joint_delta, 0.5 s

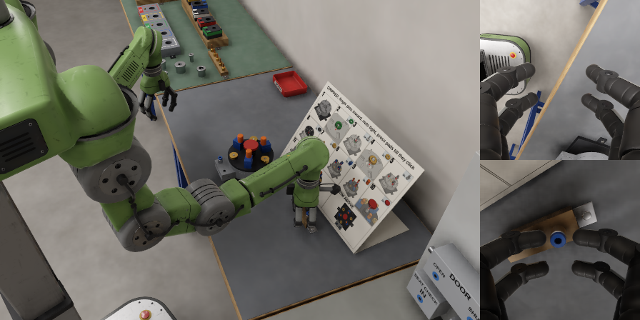R joints 5 7 43 45 141 117 -93, 560 -240 23, 0 0 -100, -66 -75 0, 24, tips 18 -20 131, 18 20 131, -18 20 131, -18 -20 131. L joints 20 -18 71 59 122 145 -74, 460 334 124, 0 0 -100, 100 7 0, 52, tips 19 34 146, 18 -34 147, -18 -33 146, -18 34 147. Torso joints 805. Base. Camera -75 -721 1012, 46 55 -70, 76 -65 -1

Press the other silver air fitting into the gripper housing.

R498501494501504492506499t501500500i500500500m500499500r500500500 L500500500500500500500501i500500500m500500500r500500500 B500500500
